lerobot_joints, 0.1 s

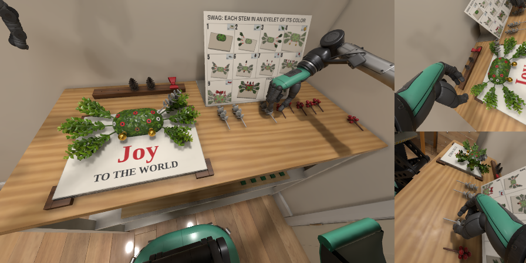R joints 105 72 -88 72 129 -98 -74, 484 -407 849, -27 4 -96, 14 99 0, 11, tips 15 28 124, 15 65 125, 6 43 75, -10 40 66, -22 39 60. L joints 124 72 -75 108 105 -76 1, 519 233 1050, 7 -5 -100, -76 64 -9, 30, tips 15 -25 125, 24 -70 125, 7 -70 125, -10 -41 66, -22 -39 60. Torso joints 130. Base. Head -14 36. Camera 205 -21 1155, 59 -20 -79, -23 -97 7
{"right_j1.pos": 104.8, "right_j2.pos": 72.2, "right_j3.pos": -87.8, "right_j4.pos": 72.1, "right_j5.pos": 128.5, "right_j6.pos": -97.8, "right_j7.pos": -73.6, "right_grip.pos": 12, "right_thumb_x.pos": 14.6, "right_thumb_y.pos": 28.1, "right_thumb_z.pos": 124.1, "right_index_x.pos": 15.3, "right_index_y.pos": 65.1, "right_index_z.pos": 125.5, "right_middle_x.pos": 5.8, "right_middle_y.pos": 43.3, "right_middle_z.pos": 74.8, "right_ring_x.pos": -10.3, "right_ring_y.pos": 40.3, "right_ring_z.pos": 65.8, "right_little_x.pos": -21.5, "right_little_y.pos": 38.9, "right_little_z.pos": 59.7, "left_j1.pos": 124.2, "left_j2.pos": 71.7, "left_j3.pos": -75.5, "left_j4.pos": 108.1, "left_j5.pos": 105.5, "left_j6.pos": -75.8, "left_j7.pos": 0.7, "left_grip.pos": 31, "left_thumb_x.pos": 15.2, "left_thumb_y.pos": -24.7, "left_thumb_z.pos": 124.8, "left_index_x.pos": 23.7, "left_index_y.pos": -69.8, "left_index_z.pos": 125.3, "left_middle_x.pos": 6.6, "left_middle_y.pos": -69.7, "left_middle_z.pos": 124.8, "left_ring_x.pos": -10.1, "left_ring_y.pos": -40.5, "left_ring_z.pos": 66.0, "left_little_x.pos": -21.6, "left_little_y.pos": -39.3, "left_little_z.pos": 59.6, "t1.pos": 130.4, "forward.pos": 0.0, "left.pos": 0.0, "turn_left.pos": 0.0, "pan.pos": -14.1, "tilt.pos": 36.1}

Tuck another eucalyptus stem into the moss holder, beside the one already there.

{"right_j1.pos": 104.5, "right_j2.pos": 72.4, "right_j3.pos": -87.9, "right_j4.pos": 72.5, "right_j5.pos": 128.6, "right_j6.pos": -97.4, "right_j7.pos": -73.7, "right_grip.pos": 12, "right_thumb_x.pos": 14.7, "right_thumb_y.pos": 28.0, "right_thumb_z.pos": 124.1, "right_index_x.pos": 14.9, "right_index_y.pos": 65.6, "right_index_z.pos": 125.5, "right_middle_x.pos": 5.7, "right_middle_y.pos": 43.2, "right_middle_z.pos": 74.7, "right_ring_x.pos": -10.3, "right_ring_y.pos": 40.2, "right_ring_z.pos": 65.3, "right_little_x.pos": -21.2, "right_little_y.pos": 38.9, "right_little_z.pos": 59.8, "left_j1.pos": 124.2, "left_j2.pos": 71.7, "left_j3.pos": -75.4, "left_j4.pos": 108.1, "left_j5.pos": 105.5, "left_j6.pos": -75.8, "left_j7.pos": 0.7, "left_grip.pos": 31, "left_thumb_x.pos": 15.1, "left_thumb_y.pos": -24.7, "left_thumb_z.pos": 124.8, "left_index_x.pos": 23.7, "left_index_y.pos": -69.8, "left_index_z.pos": 125.3, "left_middle_x.pos": 6.6, "left_middle_y.pos": -70.2, "left_middle_z.pos": 124.8, "left_ring_x.pos": -10.1, "left_ring_y.pos": -40.5, "left_ring_z.pos": 66.1, "left_little_x.pos": -21.5, "left_little_y.pos": -38.7, "left_little_z.pos": 59.5, "t1.pos": 130.4, "forward.pos": 0.0, "left.pos": 0.0, "turn_left.pos": 0.0, "pan.pos": -14.2, "tilt.pos": 36.1}
